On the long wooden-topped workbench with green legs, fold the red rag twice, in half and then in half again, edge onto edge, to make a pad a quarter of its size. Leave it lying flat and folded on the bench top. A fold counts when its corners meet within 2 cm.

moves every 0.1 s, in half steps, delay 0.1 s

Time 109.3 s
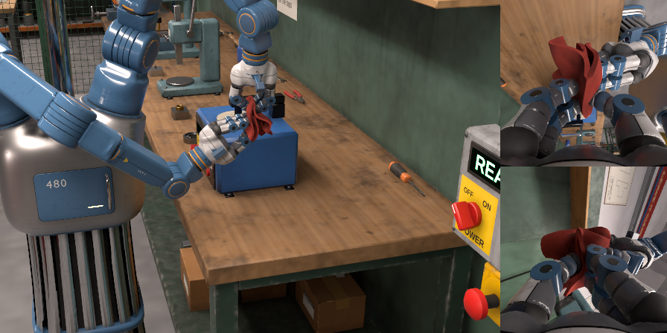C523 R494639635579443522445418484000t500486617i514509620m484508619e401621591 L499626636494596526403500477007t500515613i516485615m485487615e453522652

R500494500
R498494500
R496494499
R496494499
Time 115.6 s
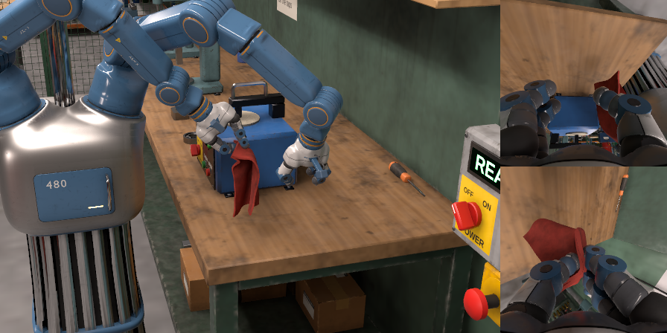C523 R491650634568570519568429520000t500485618i514507619m484506619e402556609 L527663612481591538410500456044t500524616i515457617m485457617e476570609

hold
hold
hold
hold
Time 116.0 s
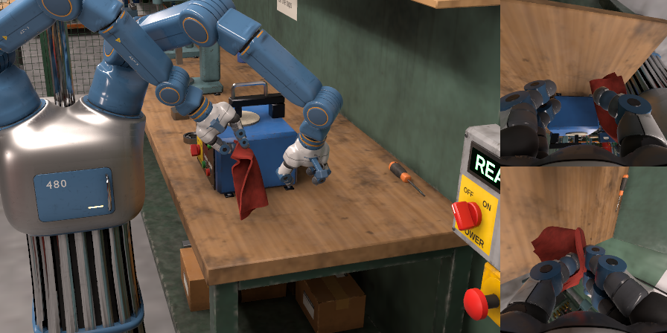C523 R491650634568570519568429520000t500485618i514507619m484506619e402556609 L527663612481591538410500456044t500524616i515457617m485457617e476570609

hold
hold
hold
hold
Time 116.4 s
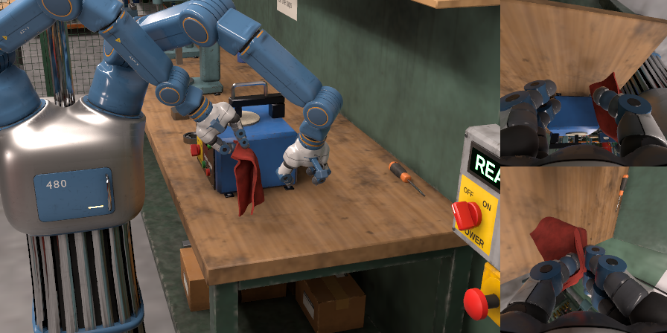C523 R491650634568570519568429520000t500485618i514507619m484506619e402556609 L527663612481591538410500456044t500524616i515457617m485457617e476570609

hold
hold
hold
hold
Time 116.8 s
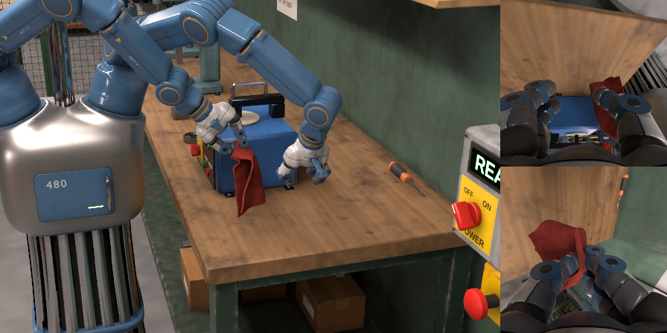C523 R491650634568570519568429520000t500485618i514507619m484506619e402556609 L527663612481591538410500456044t500524616i515457617m485457617e476570609

hold
hold
hold
hold
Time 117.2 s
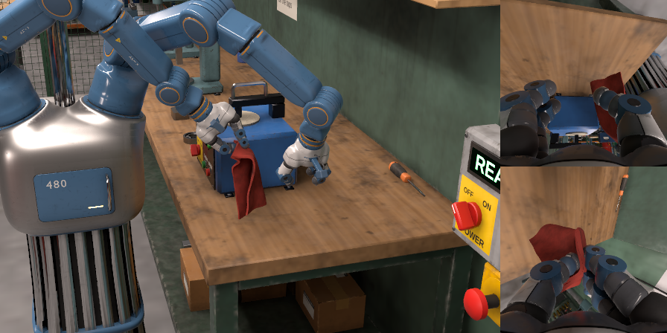C523 R491650634568570519568429520000t500485618i514507619m484506619e402556609 L527663612481591538410500456044t500524616i515457617m485457617e476570609

hold
hold
hold
hold
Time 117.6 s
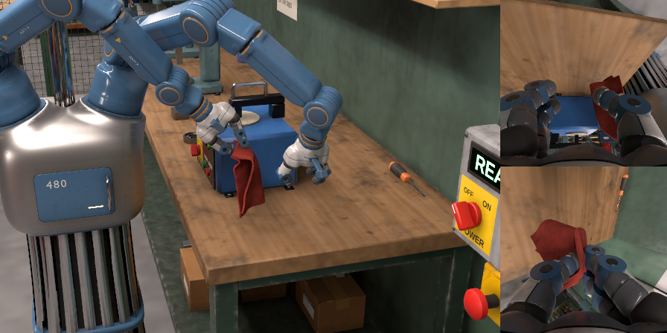C523 R491650634568570519568429520000t500485618i514507619m484506619e402556609 L527663612481591538410500456044t500524616i515457617m485457617e476570609

hold
hold
hold
hold
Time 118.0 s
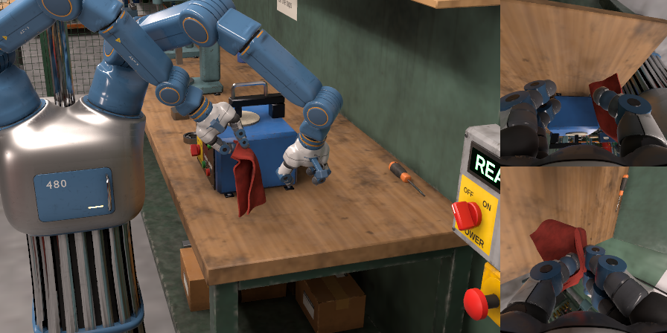C523 R491650634568570519568429520000t500485618i514507619m484506619e402556609 L527663612481591538410500456044t500524616i515457617m485457617e476570609

hold
hold
hold
hold
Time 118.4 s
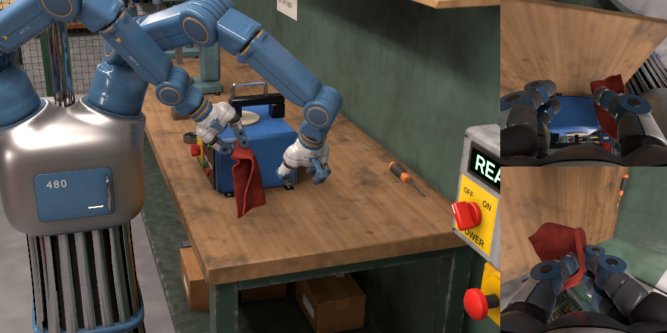C523 R491650634568570519568429520000t500485618i514507619m484506619e402556609 L527663612481591538410500456044t500524616i515457617m485457617e476570609

hold
hold
hold
hold
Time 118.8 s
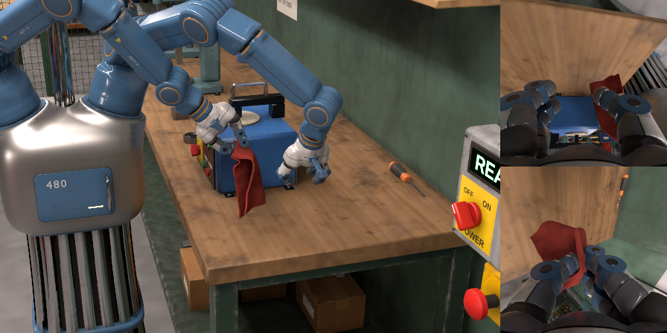C523 R491650634568570519568429520000t500485618i514507619m484506619e402556609 L527663612481591538410500456044t500524616i515457617m485457617e476570609

hold
hold
hold
hold
